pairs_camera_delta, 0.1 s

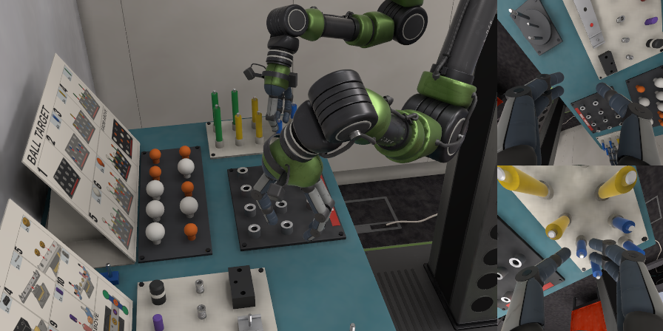R 71 -107 1485, 4 81 59, 36 -56 75, 27, tips 0 -23 145, 12 21 147, -12 21 147. L 67 88 958, 4 81 59, -90 -23 37, 48, tips 0 33 146, 12 -32 147, -12 -32 147. Base. Camera 843, -4 -81 -59

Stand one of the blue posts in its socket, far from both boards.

R: position x=+0 y=+4 z=+3 rotation rx=-0.1 ry=-0.1 rz=+0.2 grip=+1 thumb thumb_x=+0 thumb_y=+0 thumb_z=+0 index index_x=+0 index_y=+0 index_z=+0 middle middle_x=+0 middle_y=+0 middle_z=+0 | L: position x=+0 y=+0 z=+0 grip=+1 thumb thumb_x=+0 thumb_y=+0 thumb_z=+0 index index_x=+0 index_y=+0 index_z=+0 middle middle_x=+0 middle_y=+0 middle_z=+0 | base forward=+0 left=+0 turn_left=+0.0
